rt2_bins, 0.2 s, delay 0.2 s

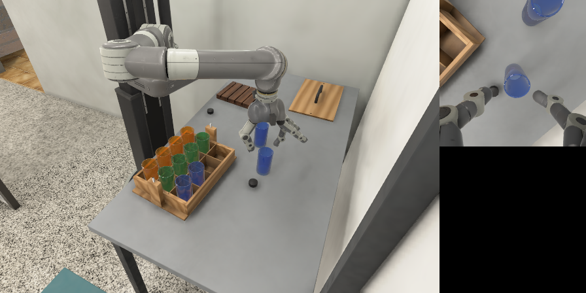R 621 -41 136, 4 5 -100, 60 79 6, 65, tips 0 -45 176, 30 125 157, 0 43 178, -30 125 157. Base. Camera 968 -676 741, -49 57 -66, 76 65 0

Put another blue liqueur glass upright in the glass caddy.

0 128 128 128 128 128 128 145 128 128 128 128 128 128 128 128 128 128 128 128 128 128 128
